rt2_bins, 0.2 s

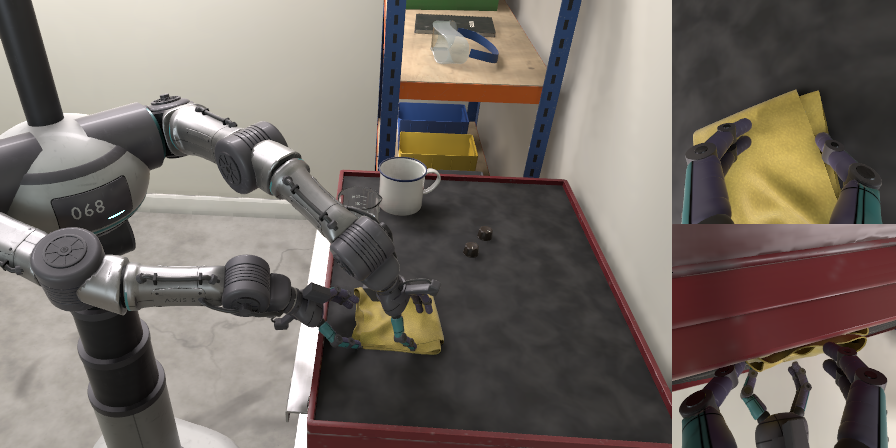R 449 211 976, 40 74 -55, -79 58 20, 60, tips 0 -36 96, 8 35 97, -8 35 97. L 518 273 981, 25 43 -87, 44 -85 -29, 49, tips 0 30 96, 8 -30 97, -8 -30 97. Camera 891 -208 1573, -62 54 -57, 65 76 1

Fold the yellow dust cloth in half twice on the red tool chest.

0 128 128 128 128 128 128 72 128 128 128 128 128 128 128 128 128 130 129 128 130 127 128 99 128 128 128 128 128 128 128 128 128
